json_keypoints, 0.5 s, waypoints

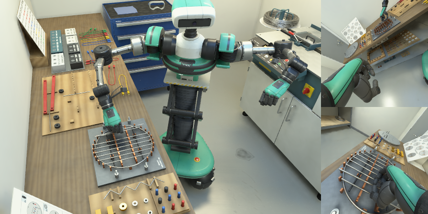R 564 -252 52, -11 19 -98, 85 52 0, 0, tips 18 38 106, 19 53 108, 7 45 64, -10 42 57, -22 42 51. L 371 420 195, 1 0 -100, -68 73 -1, 5, tips 18 -32 106, 18 -61 108, 6 -44 74, -10 -41 66, -22 -39 59. Base. Camera 1446 130 965, -76 -16 -63, -22 98 1
{"right": {"points": [577.2, -274.2, 169.6, 555.4, -257.2, 52.4, 572.5, -246.7, 52.4], "thumb": [17.6, 37.7, 106.0], "index": [19.4, 52.5, 108.0], "middle": [6.8, 44.5, 63.7], "ring": [-10.0, 41.7, 56.8], "little": [-21.9, 41.9, 51.3]}, "left": {"points": [369.7, 420.9, 314.8, 362.0, 429.6, 194.7, 379.1, 411.2, 194.9], "thumb": [17.8, -32.4, 106.0], "index": [18.2, -61.4, 108.3], "middle": [6.4, -43.6, 74.0], "ring": [-9.5, -40.5, 65.6], "little": [-21.5, -39.4, 59.2]}, "base": [0.0, 0.0, 0.000]}

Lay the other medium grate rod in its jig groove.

{"right": {"points": [583.5, -270.6, 150.2, 563.1, -252.5, 32.9, 580.4, -242.5, 33.1], "thumb": [18.6, 41.7, 104.0], "index": [20.0, 48.6, 105.6], "middle": [6.8, 44.7, 64.3], "ring": [-10.0, 42.3, 56.7], "little": [-21.3, 41.1, 51.7]}, "left": {"points": [369.8, 420.9, 314.8, 362.0, 429.8, 194.7, 379.4, 411.1, 195.0], "thumb": [17.9, -31.7, 106.5], "index": [18.2, -60.6, 108.3], "middle": [6.4, -43.5, 74.1], "ring": [-9.6, -40.2, 65.3], "little": [-21.1, -39.7, 58.4]}}
